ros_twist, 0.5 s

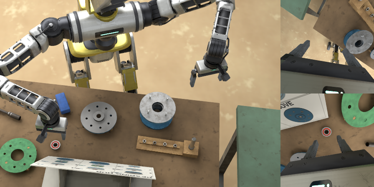R 411 -300 869, -1 0 -100, -38 -93 0, 62. L 390 327 999, 0 0 -100, 0 -100 0, 110. Base. Camera 1249 -288 2466, -50 20 -84, 28 96 6

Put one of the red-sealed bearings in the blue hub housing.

right_twist: {linear: {x: 0.007, y: -0.005, z: -0.010}, angular: {x: 0.00, y: 0.00, z: -0.01}}
right_gripper: {position: 0.065}
left_twist: {linear: {x: 0.000, y: 0.000, z: 0.000}, angular: {x: 0.00, y: 0.00, z: 0.00}}
left_gripper: {position: 0.110}
cmd_vel: {linear: {x: 0.000, y: 0.000}, angular: {z: 0.000}}
